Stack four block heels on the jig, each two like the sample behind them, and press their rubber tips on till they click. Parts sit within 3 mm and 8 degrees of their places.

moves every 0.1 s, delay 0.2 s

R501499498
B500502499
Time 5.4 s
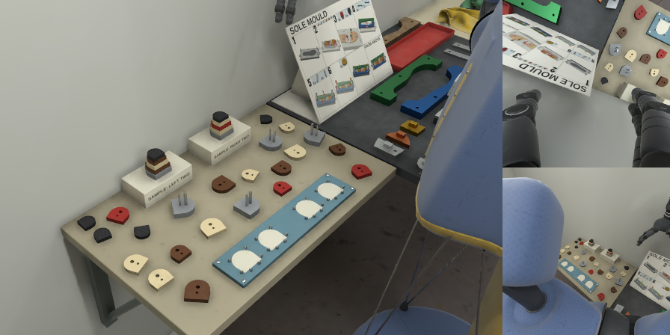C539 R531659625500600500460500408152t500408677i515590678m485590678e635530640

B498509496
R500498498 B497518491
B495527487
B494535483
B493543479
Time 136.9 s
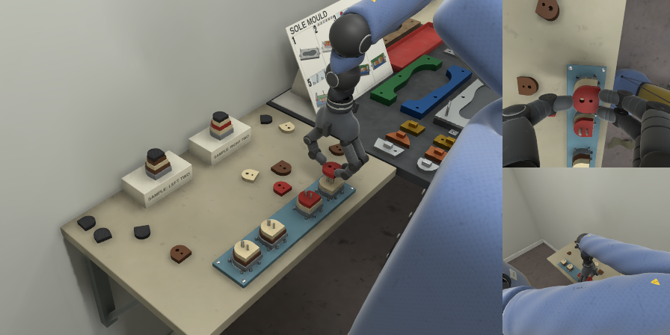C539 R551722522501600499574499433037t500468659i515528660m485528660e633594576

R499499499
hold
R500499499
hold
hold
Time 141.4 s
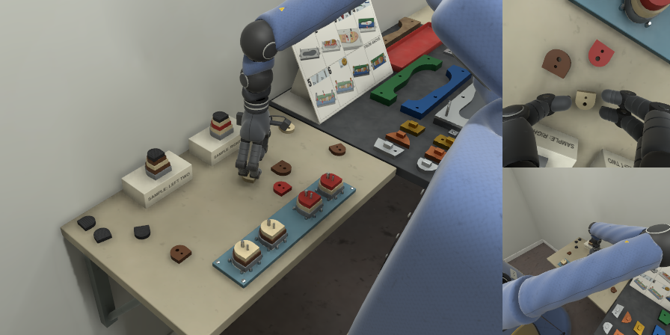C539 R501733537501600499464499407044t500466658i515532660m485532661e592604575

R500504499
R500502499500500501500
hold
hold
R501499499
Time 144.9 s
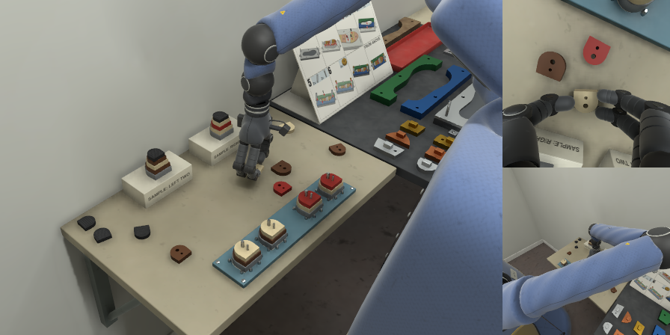C539 R507731535499600499457499410032t500471659i515526660m485526660e599602576

R558480481500511499500e550492503
R559488479500512499500e550498503
R559493480499512499500e552504503
R553497483499510499500e545507501
R543500485499508499500e536507500
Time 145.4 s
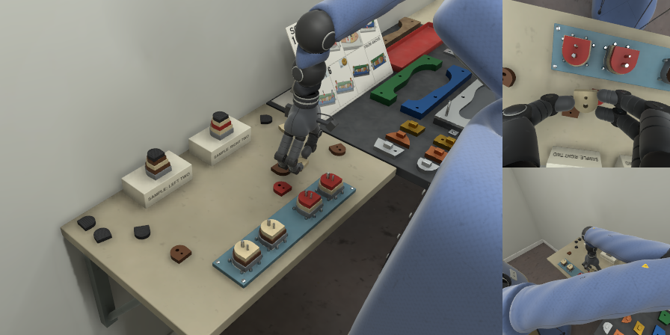C539 R537722527498600500439499420032t500471659i515526660m485526660e626599578

R529501488500505498500
R515501492500503498500
R505501496
hold
R500499498
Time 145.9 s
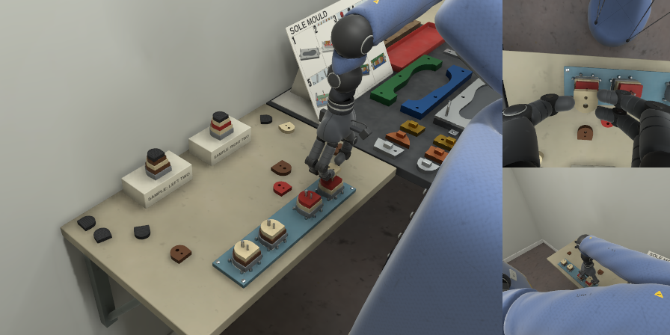C539 R551722522499600500433499426032t500471659i515526660m485526660e636600578

hold
hold
R500498499
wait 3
R500500498500501500500
R499501498500502500500
R499501498500502500500
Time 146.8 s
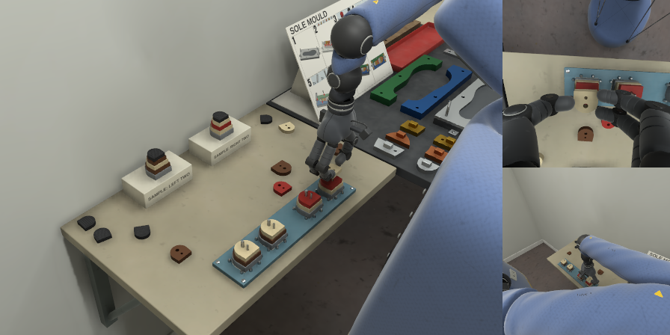C539 R551723522500600499432499426032t500471659i515526660m485526660e635601578

R500501498
R500502498
R500502499
R500503499
R501504498
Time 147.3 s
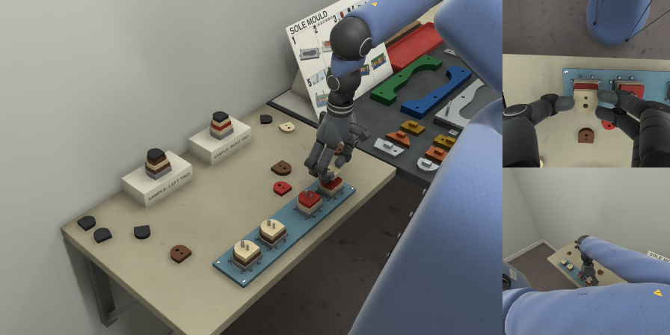C539 R551724522500600499431499428032t500471659i515526660m485526660e635602578

R501504498
R501503499
R501503499
R500504498
R500503498
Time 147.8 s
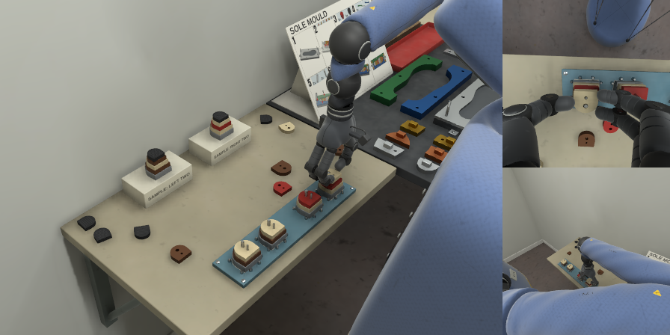C539 R551727522500600499431499428032t500471659i515526660m485526660e634603579

R499502498
hold
hold
R500501498
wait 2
R500499498t500504498i500497499m500497499
R500498498t500501500i500499500m500499500
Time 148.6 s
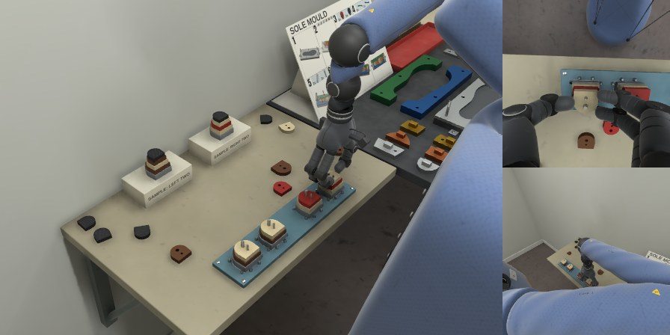C539 R551728521500600499431499428033t500470659i515526660m485526660e634604579

R499498498t500498500i500502500m500502500
R499496499500501500500t500497500i500503500m500503500
R498492504500504500500t500496500i500504500m500504500
R497489511500508501500t500498500i500504500m500504500
R493491524500518501500e516498497
R489494536500528500500
R486498548500536500500t500501500
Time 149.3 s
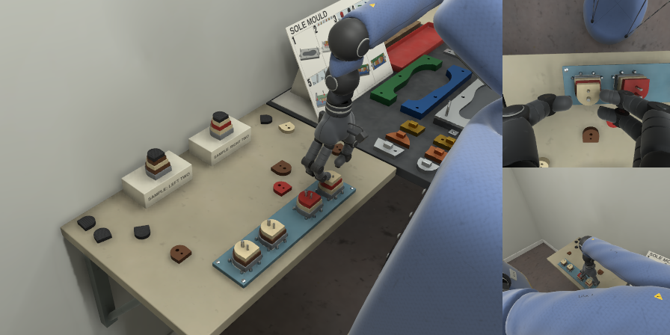C539 R549724527499600499422499438041t500467659i515530660m485530660e638603578

R484501556501542500500e511510501
R482505559501545500500e504509502
R479508560501546500500e497510503
R479511562501546500500e493513504
R480512562501546500500e489514504
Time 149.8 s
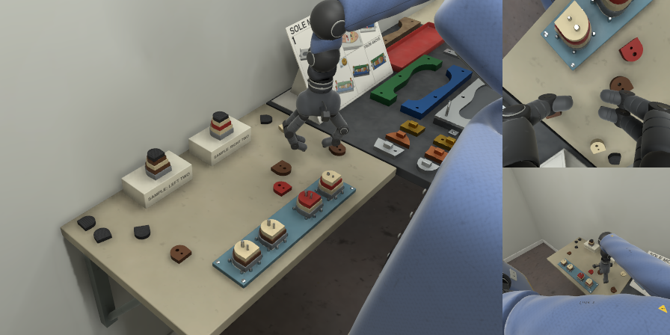C539 R540726557499600499400499510040t500468659i515531660m485531660e640606579

R481512560502545500500e486513504
R482511556502542500500e485513504
R485509546502535501500e488514504
R489507534502527501500e490512503
R493505519502516501500e493509502
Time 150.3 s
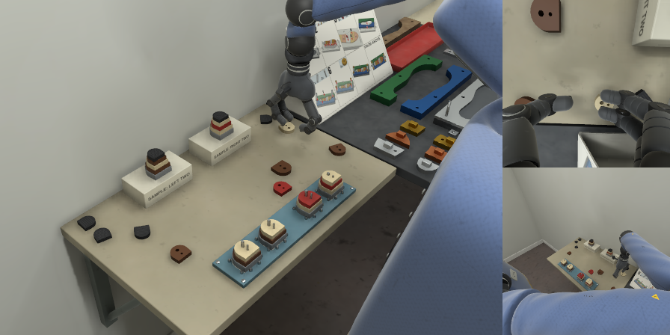C539 R530733587500600499436501577040t500468659i515531660m485531660e633613581

R497505508502507500500e495506501
R498503501
R499501499501501500500
hold
R500499498
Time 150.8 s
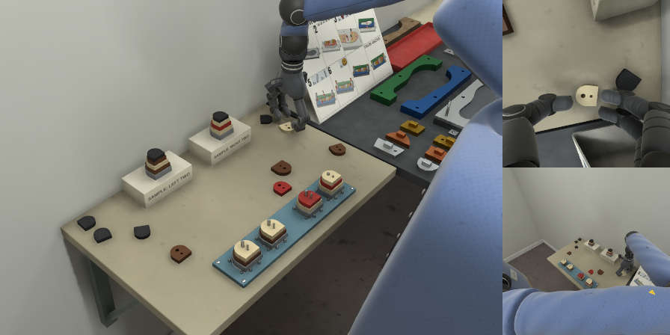C539 R528736593500600501450499586040t500468659i515531660m485531660e630615581

hold
hold
hold
R500502499
R500506499
R500508499
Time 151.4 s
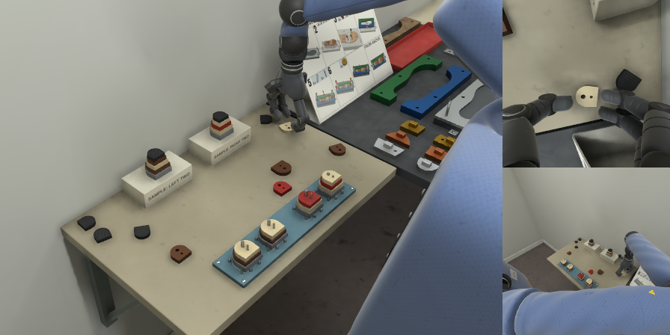C539 R528737593500600501450499586040t500468659i515531660m485531660e630615581

R500507498
R501504498
hold
R500499499
hold
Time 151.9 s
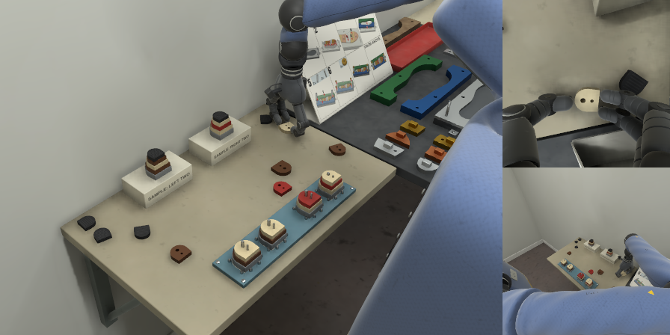C539 R528740593500600501450499586040t500468659i515531660m485531660e630617582

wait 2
Rt500505500i500495500m500495500
hold
Rt500505500i500495500m500495500
Rt500503500i500495500m500495500
R500499499500499500500t500500499i500499499m500499499
Rt500501498i500498499m500498499
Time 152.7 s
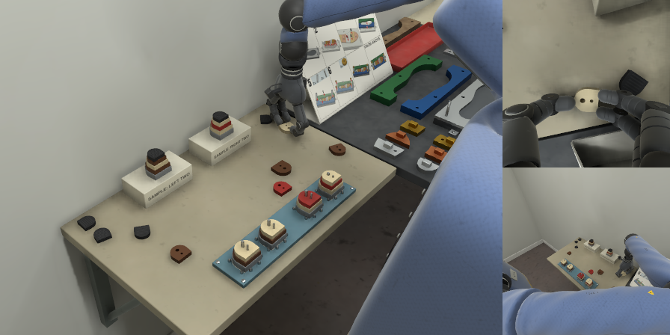C539 R528740593500600501450499586033t500472659i515527660m485527660e630617582

hold
Rt500504498i500497499m500497499
R500496497t500504499
R501491497500499500500
R501482492500493500500
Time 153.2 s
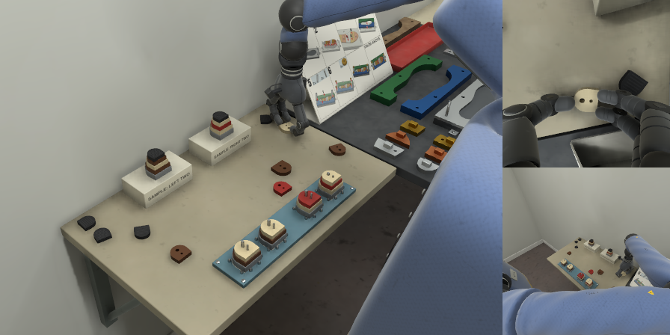C539 R528740593500600501449499586032t500471658i515526660m485526660e630617582

R501473484500484500500t500505498i500496499m500496499e504484497
R501468474500472500500e505480496
R501467464500462500500e506481496
R502471457500454500500t500507497i500495498m500495498e506482496
R504476456500450500500e502482495
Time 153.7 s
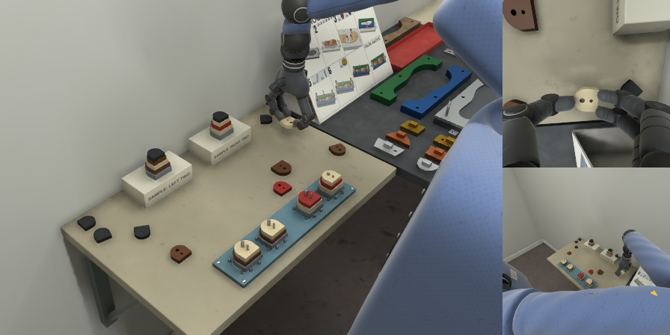C539 R529729585499600501425499567032t500471659i515526660m485526660e633609580

R504484456500449499500t500508497i500494498m500494498e500486496
R502491454500450499500e497491498
R502497453499450499500e494494499
R502499452499449499500e492493499
R503500452499449499500e488492498
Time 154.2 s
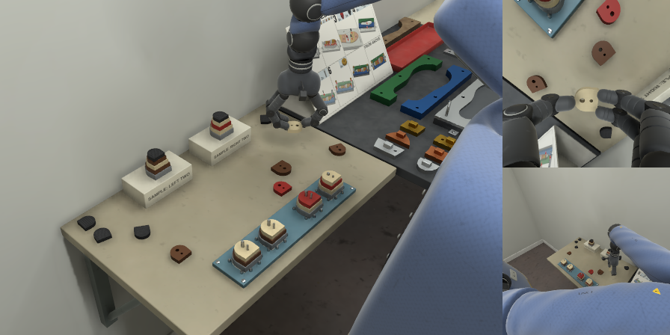C539 R531720562498600501402499482032t500472659i515526660m485526660e633601578

R503500453499450499500e486492498
R503499454499451499500e487494499
R503497453499450500500e486494498
R503497453499449500500e483492497
R503499454500449500500e480493497
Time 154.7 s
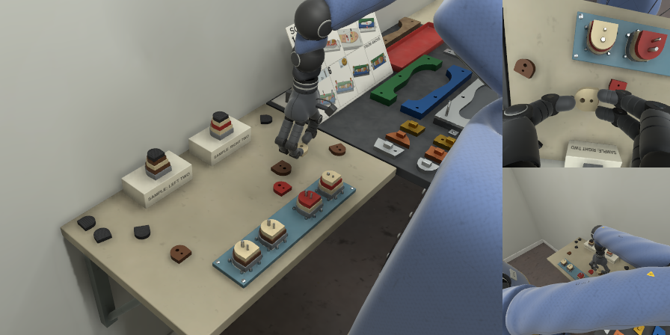C539 R533721537500600500457500410032t500472659i515526660m485526660e625595577

R503501456500451500500e478495497
R504501456499451499500e476496497
R503502459499454499500e475497497
R501502466499461500500e478499497
R500502475499472500500
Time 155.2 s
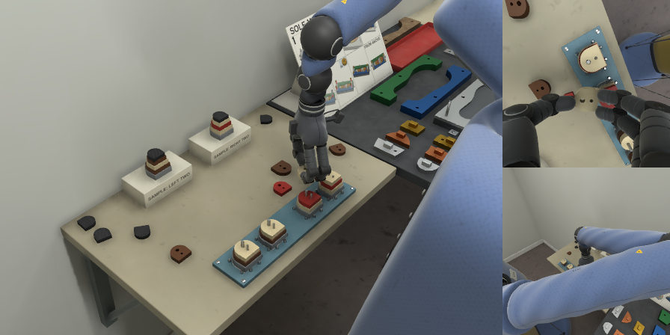C539 R535721514501600500547500412032t500472659i515526660m485526660e610591574

R501501485500484500500
R501501492500493500500
R501500496
hold
hold
